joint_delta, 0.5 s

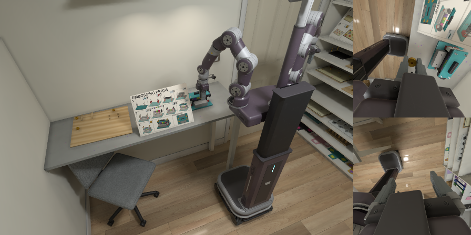R joints 59 7 8 114 0 52 -59, 228 -472 328, 0 0 -100, 0 -100 0, 94. L joints 34 -7 35 123 0 29 55, 266 327 226, 0 0 -100, 100 -1 0, 22. Torso joints 906. Base. Camera -844 872 1094, 73 -23 -65, -34 -94 -5

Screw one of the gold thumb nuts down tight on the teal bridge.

R498497500502499500502500 L503502500498501501496478 B495458500
